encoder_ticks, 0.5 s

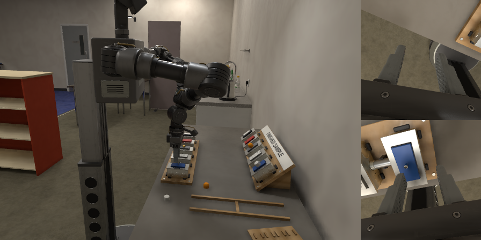R joints 85 17 -127 132 -63 -30 29, 312 -173 125, 1 0 -100, -17 -99 0, 44. L joints 102 74 -122 122 -71 -8 -43, 357 468 205, 0 0 -100, 2 -100 0, 45. Torso joints 926. Base. Camera 277 -1206 619, 4 96 -29, 100 -4 2
3010,2245,606,3553,1329,1711,2382,44,3208,2894,658,3441,1243,1956,1555,45,926,0,0,2048

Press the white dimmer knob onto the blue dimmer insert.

2871,2542,638,3547,1358,1595,2065,42,3206,2896,657,3438,1246,1954,1550,45,927,0,0,2048
